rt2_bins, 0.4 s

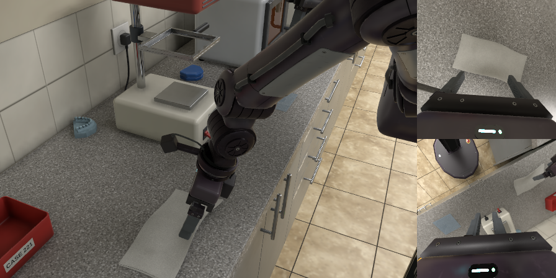R 344 -35 314, 13 20 -97, 34 91 24, 26. L 406 355 93, 32 3 -95, 25 -97 5, 100. Camera 144 852 647, 35 -74 -57, -90 -43 2

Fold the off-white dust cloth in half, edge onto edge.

0 120 94 149 119 113 160 195 128 120 128 140 119 89 23
